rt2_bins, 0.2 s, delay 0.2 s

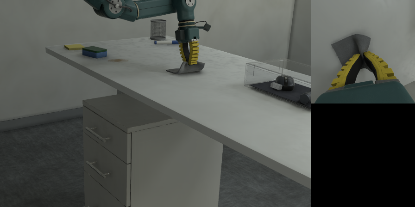R 444 -94 916, 0 -24 -97, 0 -97 24, 1. Camera -629 -1392 1322, 55 77 -32, 82 -57 3

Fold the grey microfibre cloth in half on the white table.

0 128 128 128 128 128 128 251
